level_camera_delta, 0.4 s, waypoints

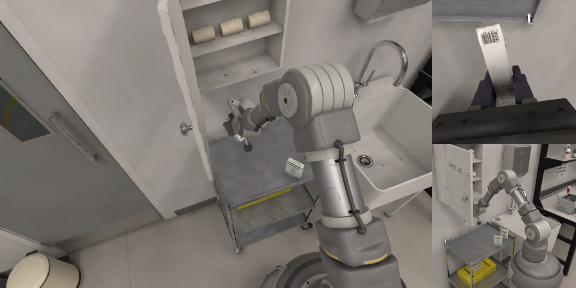R -20 700 639, -26 68 69, -89 12 -45, 30. Camera 997, -9 79 61, 99 12 0

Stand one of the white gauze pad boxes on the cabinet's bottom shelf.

R492356505554509532496
